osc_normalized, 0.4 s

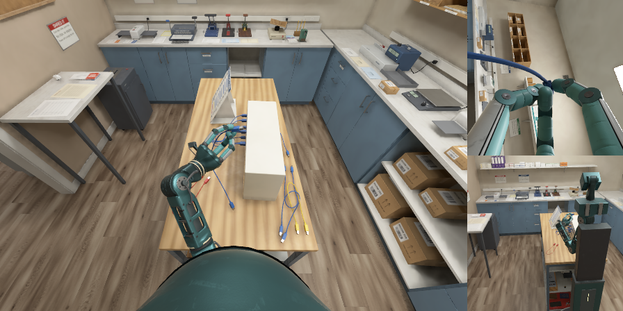R 551 2 407, 62 -69 36, -55 -6 83, 9, tips 0 -8 152, 17 10 156, 10 -6 134. Base. Head 0 50. Camera 107 0 822, 64 0 -77, 0 -100 0

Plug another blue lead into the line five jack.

[0.267, -0.010, -0.179, 0.188, -0.009, -0.004, 1.00, 0.000, 0.000, 0.000, 0.000, 0.000, 0.000, 0.000, 0.000, 0.000, 0.000, 0.000, 0.000, 0.000, 0.000]
